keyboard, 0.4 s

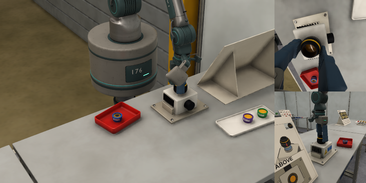R 162 974 1520, 0 100 0, 9 0 -100, 55. Base. Camera 1082, -1 54 84, 100 1 0

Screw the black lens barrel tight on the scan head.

> a4 w1 e10 x9
